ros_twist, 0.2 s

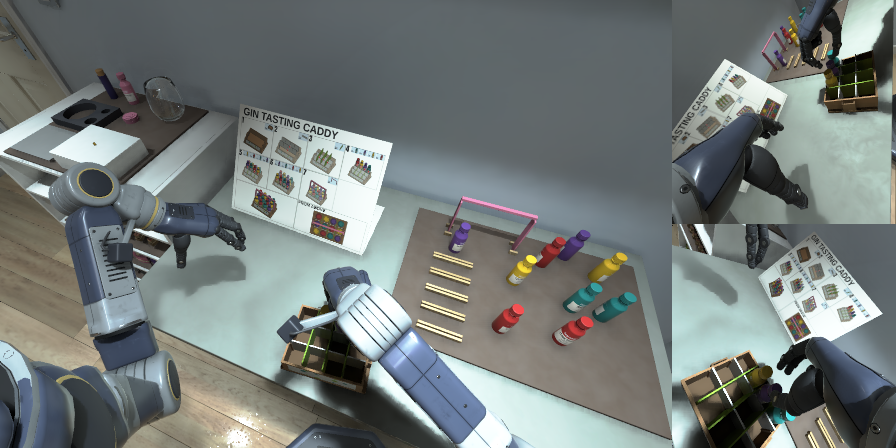R 363 38 140, 1 1 -100, 94 34 1, 32, tips 15 23 125, 24 70 125, 6 71 125, -10 41 66, -22 40 59. L 428 300 183, 0 0 -100, -50 87 0, 96, tips 15 12 123, 21 -106 124, 4 -106 125, -13 -107 122, -28 -104 102. Base. Camera 108 11 710, 63 8 -78, 12 -99 0

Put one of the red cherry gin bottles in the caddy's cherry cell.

right_twist: {linear: {x: -0.005, y: -0.031, z: -0.002}, angular: {x: -0.03, y: 0.03, z: -0.71}}
right_gripper: {position: 0.032}
right_thumb: {thumb_x: 0.000, thumb_y: 0.000, thumb_z: 0.000}
right_index: {index_x: 0.000, index_y: 0.005, index_z: 0.000}
right_middle: {middle_x: 0.000, middle_y: 0.000, middle_z: 0.000}
right_ring: {ring_x: 0.000, ring_y: 0.000, ring_z: 0.000}
right_little: {little_x: 0.000, little_y: 0.000, little_z: 0.000}
left_twist: {linear: {x: 0.000, y: 0.000, z: 0.000}, angular: {x: 0.00, y: 0.00, z: 0.00}}
left_gripper: {position: 0.096}
left_thumb: {thumb_x: 0.000, thumb_y: 0.000, thumb_z: 0.000}
left_index: {index_x: 0.000, index_y: 0.000, index_z: 0.000}
left_middle: {middle_x: 0.000, middle_y: 0.000, middle_z: 0.000}
left_ring: {ring_x: 0.000, ring_y: 0.000, ring_z: 0.000}
left_little: {little_x: 0.000, little_y: 0.000, little_z: 0.000}
cmd_vel: {linear: {x: 0.000, y: 0.000}, angular: {z: 0.00}}
